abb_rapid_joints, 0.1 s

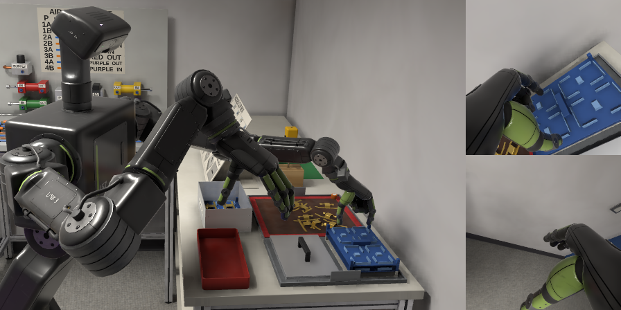R joints 92 42 -54 114 -110 109 -119, 462 -170 363, 0 0 -100, 100 0 0, 96, tips 15 -12 123, 21 106 124, 4 106 125, -13 107 122, -28 104 102. L joints 64 40 -53 68 41 -71 42, 656 359 114, -1 -1 -100, -93 -36 2, 46, tips 15 -5 125, 15 -90 125, 6 -43 74, -10 -40 66, -21 -39 59. Torso joints 468. Base. Camera 613 -1025 754, -21 92 -33, 97 24 5
T_ROB_R: MoveAbsJ [91.7,41.9,-53.8,114.4,-110.0,109.5,-119.3], vmax, fine, tool0;
T_ROB_R: g_MoveTo 96.0;
T_ROB_R: Set_thumb [15.0,-12.0,123.1];
T_ROB_R: Set_index [21.1,105.6,124.2];
T_ROB_R: Set_middle [4.0,106.2,125.3];
T_ROB_R: Set_ring [-12.5,106.7,121.6];
T_ROB_R: Set_little [-28.1,104.4,102.2];
T_ROB_L: MoveAbsJ [63.6,40.4,-52.8,67.6,40.9,-71.0,41.9], vmax, fine, tool0;
T_ROB_L: g_MoveTo 46.1;
T_ROB_L: Set_thumb [15.4,-5.3,124.6];
T_ROB_L: Set_index [15.2,-89.6,125.3];
T_ROB_L: Set_middle [6.0,-43.2,74.4];
T_ROB_L: Set_ring [-9.7,-40.1,65.8];
T_ROB_L: Set_little [-21.3,-39.3,59.4];
Set_torso [468.1];
Set_base [0.0,0.0,0.0];

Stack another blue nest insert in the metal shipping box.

T_ROB_R: MoveAbsJ [91.7,42.0,-53.7,114.6,-109.9,109.5,-119.1], vmax, fine, tool0;
T_ROB_R: Set_thumb [14.9,-11.9,123.1];
T_ROB_L: MoveAbsJ [64.3,36.1,-54.2,59.9,38.9,-66.1,40.9], vmax, fine, tool0;
T_ROB_L: g_MoveTo 47.0;
T_ROB_L: Set_thumb [15.4,-4.3,124.6];
T_ROB_L: Set_index [15.2,-89.2,125.4];
T_ROB_L: Set_middle [6.0,-44.0,73.7];
T_ROB_L: Set_ring [-9.7,-40.1,65.9];
T_ROB_L: Set_little [-20.3,-39.3,59.4];
